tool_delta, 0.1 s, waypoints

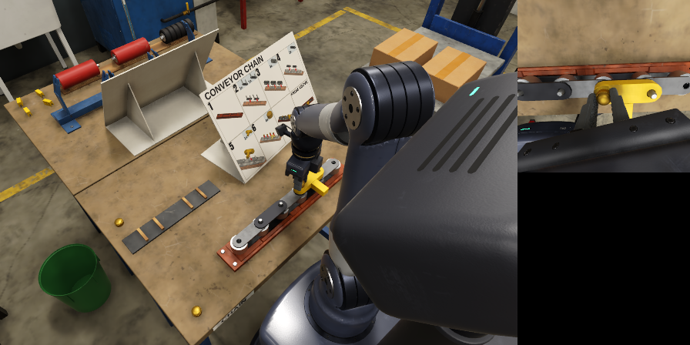R 112 765 602, 0 100 0, 52 0 85, 22. Base. Camera 858, 0 77 64, 100 0 0

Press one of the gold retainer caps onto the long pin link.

R500500500501501500478 B500500500
